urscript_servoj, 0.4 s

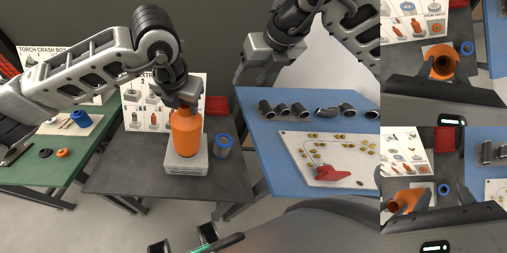R joints 85 67 -53 127 -96 108 64, 397 -286 349, 42 -8 -91, -18 -98 0, 63. L joints 85 5 -71 102 -111 93 50, 404 -101 286, 31 -28 -91, -67 -74 0, 48. Torso joints 409. Base. Head -17 47. Camera 117 -24 522, 65 -20 -73, -30 -95 0
servoj([1.4794, 1.1726, -0.9184, 2.2189, -1.6767, 1.8811, 1.1250]) # right
rq_move(110) # right
servoj([1.4836, 0.0953, -1.2437, 1.7880, -1.9374, 1.6269, 0.8683]) # left
rq_move(144) # left
set_torso([0.409])
set_base([0.000, 0.000, 0.0000])
set_head([-0.3032, 0.8144])

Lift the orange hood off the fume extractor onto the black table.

servoj([1.4821, 1.1717, -0.9171, 2.2179, -1.6745, 1.8836, 1.1250]) # right
servoj([1.6739, 0.0446, -1.1115, 1.6611, -1.7677, 1.7375, 0.8270]) # left
rq_move(168) # left
set_torso([0.408])
set_base([0.000, 0.000, -0.0003])
